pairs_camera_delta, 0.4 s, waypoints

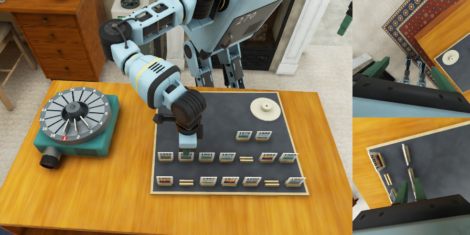R 31 98 842, 0 60 80, -1 -80 60, 18. L 605 -316 910, 0 60 80, -83 44 -34, 110. Base. Camera 818, 0 -60 -80

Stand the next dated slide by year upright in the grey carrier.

R: position x=+2 y=+4 z=+6 rotation rx=-0.1 ry=+0.1 rz=+0.0 grip=+3 | L: position x=+0 y=+0 z=+0 | base forward=+0 left=+0 turn_left=+0.0
